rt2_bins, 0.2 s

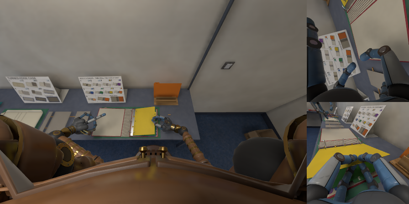R 440 -5 67, 43 88 -21, 64 -47 -61, 10, tips 0 -15 178, 14 0 178, -1 15 178, -15 1 178. L 406 508 166, 65 -30 -70, -74 -44 -51, 24, tips 0 22 162, 143 0 160, 0 -22 163, -146 0 158. Base. Head 0 60. Camera 98 1 1011, 50 0 -87, 0 -100 0

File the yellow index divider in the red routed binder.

0 128 128 128 128 128 128 238 128 128 128 129 128 128 128 128 128 128 128 128 128 128 128 128 128 128 224 128 128 128 128 128 128 128 128 128 128 128 128 128 128 128 128 128
